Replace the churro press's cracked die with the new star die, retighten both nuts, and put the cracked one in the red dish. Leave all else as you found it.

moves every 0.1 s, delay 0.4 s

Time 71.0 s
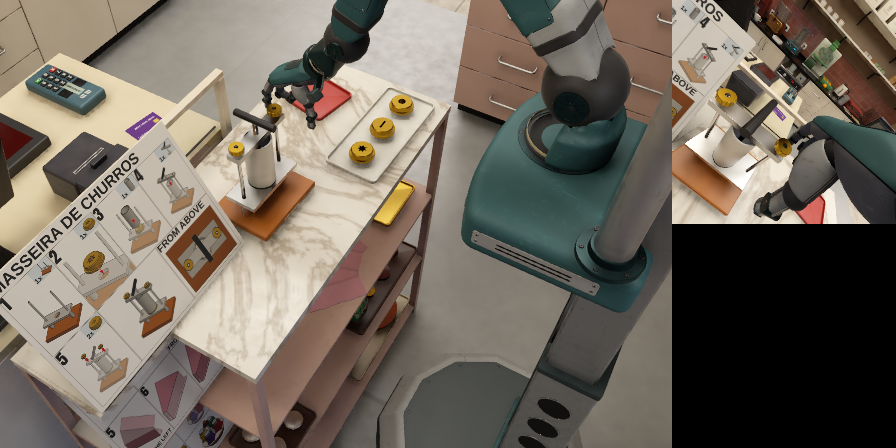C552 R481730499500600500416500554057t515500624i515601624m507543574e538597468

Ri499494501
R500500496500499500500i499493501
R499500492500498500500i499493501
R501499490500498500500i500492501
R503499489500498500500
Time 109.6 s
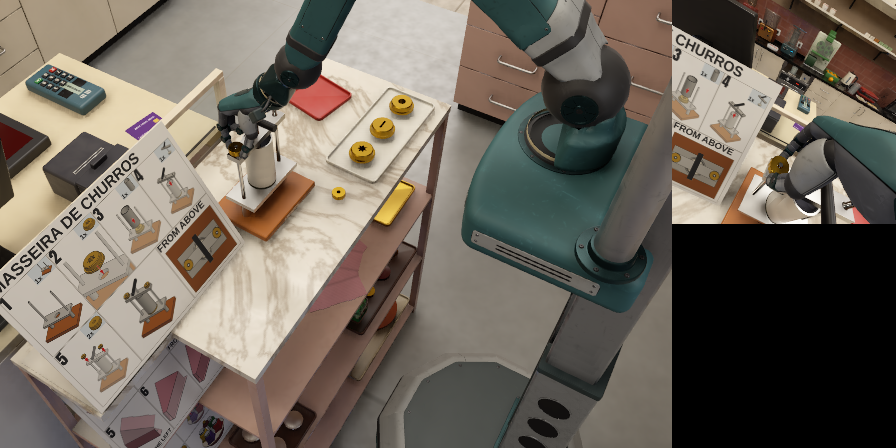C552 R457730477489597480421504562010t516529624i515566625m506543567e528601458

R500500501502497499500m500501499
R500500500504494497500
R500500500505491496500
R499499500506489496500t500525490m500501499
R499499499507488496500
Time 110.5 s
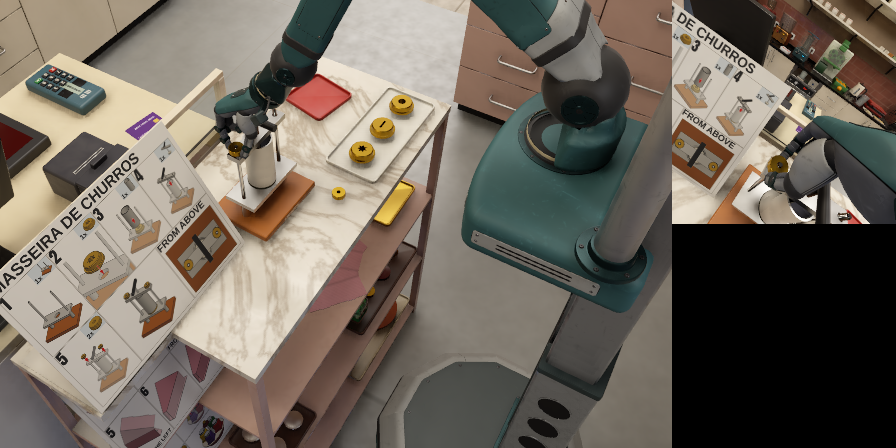C552 R457730477496599487414503551011t519529624i515566625m506545563e528601458

R499500496511482497500t492525491
R499500496511482497500
R499500496511483498500
R500500497511483499500t492524491i505474491
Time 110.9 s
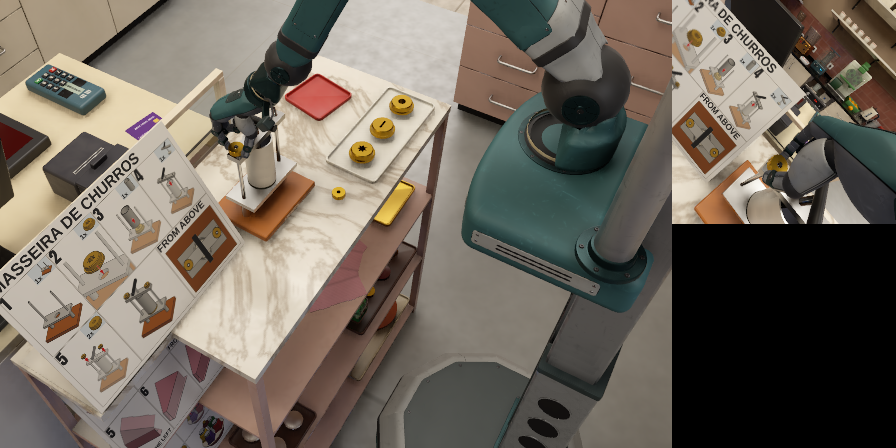C552 R457730478503600499406503533011t522529624i515566625m506545563e528601457

R500500497511484499500
R500500498511485500500
R501501499510486500500t501524491i502475491
R501501498510487500500
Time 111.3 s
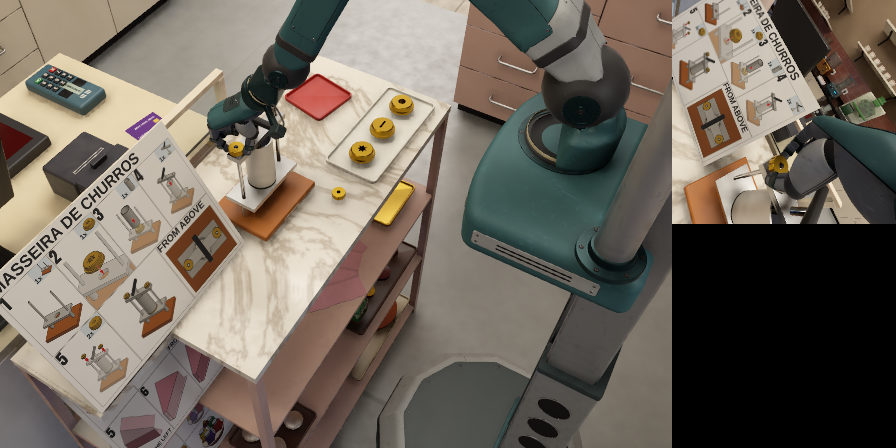C552 R457730477505599516401503510011t517530624i515566625m506545563e527601456

R501501498509488500500
R501501498508490501500
R501501497507491501500t502525491
R501501497507492500500
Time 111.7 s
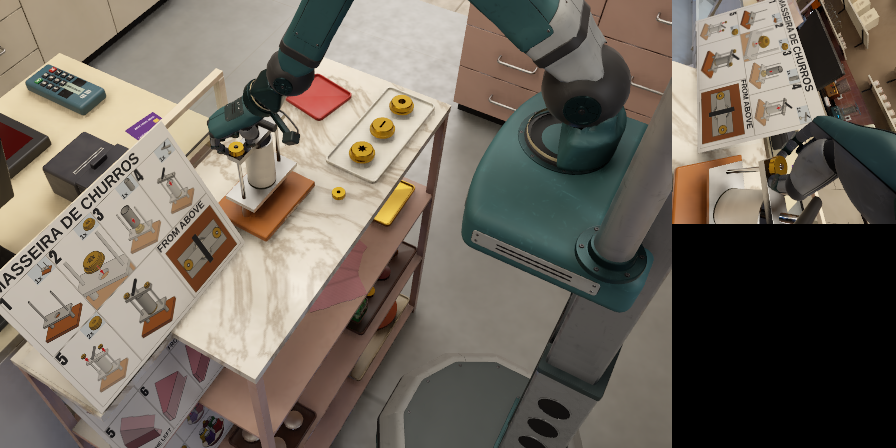C552 R457730477499595531401503489011t513529624i518566626m506545563e527601455

R501501498506493500500
hold
hold
hold
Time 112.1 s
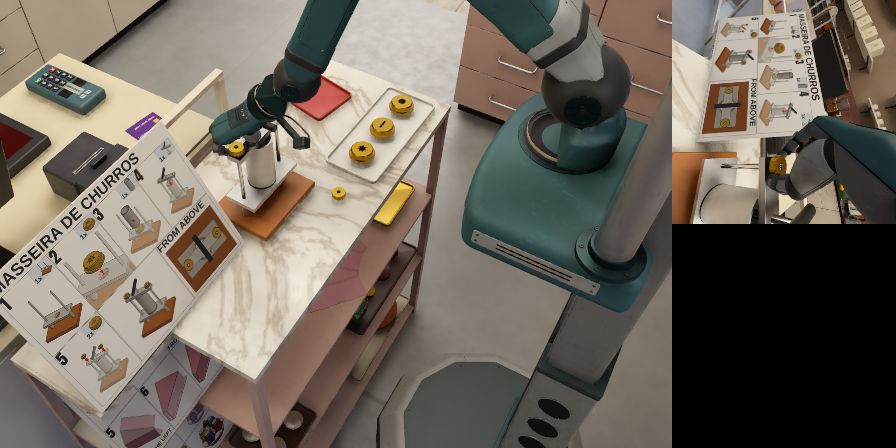C552 R457730477492591541403502477011t515529624i518566626m506545563e527601454

Rt500513496i500487496
Rt500499500i500499500
Rt500498500i500502500
Rt500496500i501504500
Rt501488500i501511500m500499503
Rt501485500i499515500m500499506
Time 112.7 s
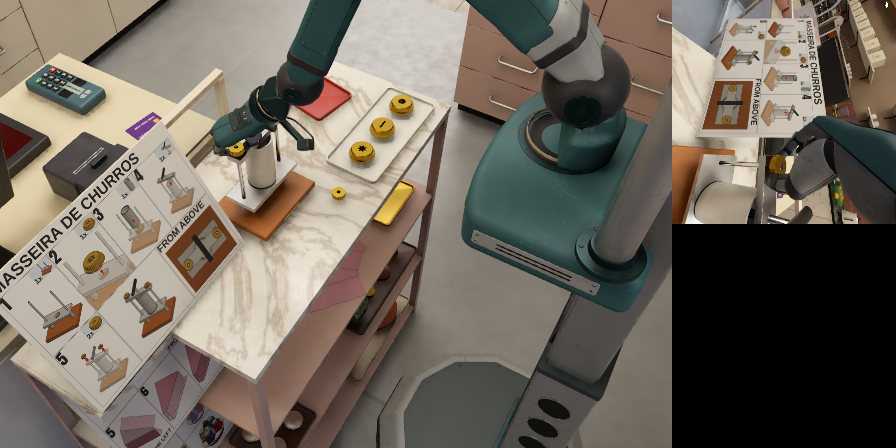C552 R457730477490589544404503472011t515529624i518566626m506545563e527601454

Rt500489500i497513500
Rt500496500i497503500m500500506
Rm500500506
hold
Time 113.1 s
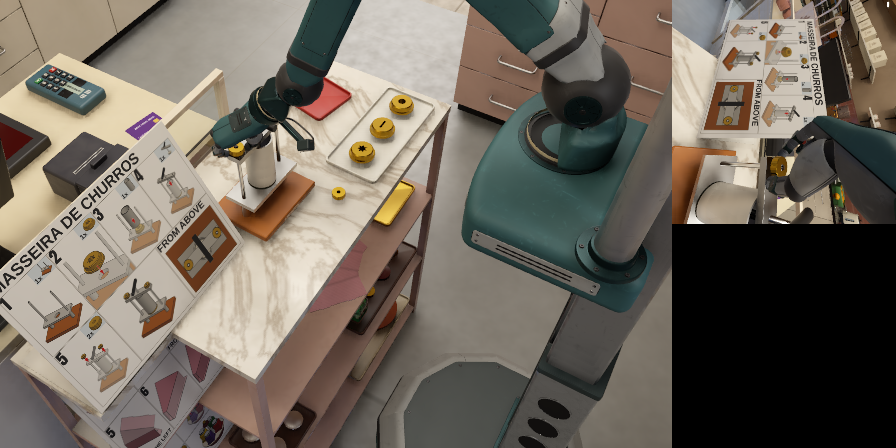C552 R457730476490589544404503472019t515524624i518571626m506545563e527601454

R500500500499501500500t500498500i500501500m500500503
R500500500496504500500
R500499501494507499500t500494500i500504500
R500499501492509499500
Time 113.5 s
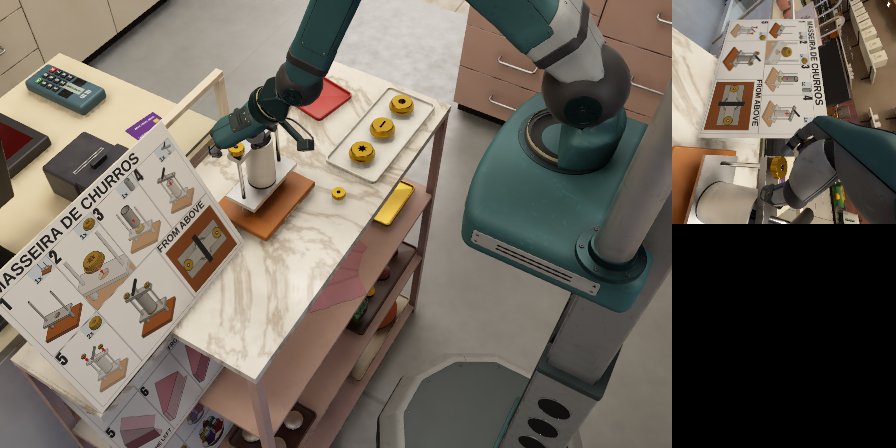C552 R457730477490589544404504472033t515514624i515581626m506544571e527601454

R499499501490511499500t500494500i500506500
R500499501489513499500t500496500
R501499502489514500500t500495500i500505500
R502499502489515501500
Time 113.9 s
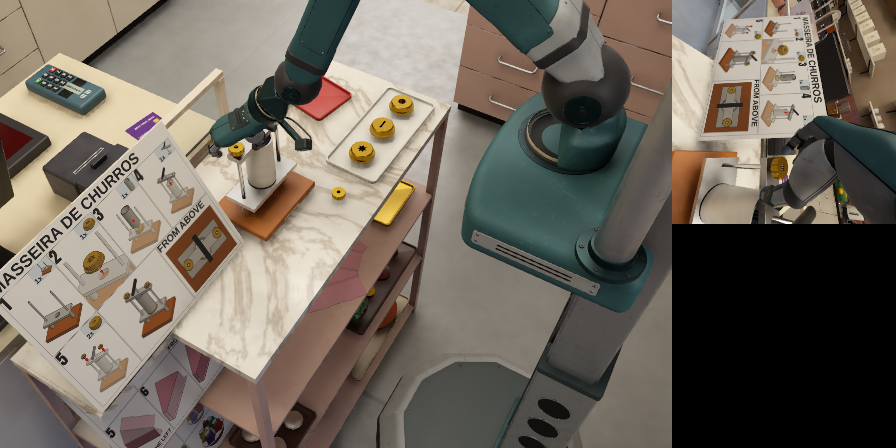C552 R457730476493591541403503477036t515512624i515582626m506544574e527601454

R503499501488516501500t500496500i500504500
R504499501488516501500
R506499500489516502500t500497500i500503500
R507499500490515503500
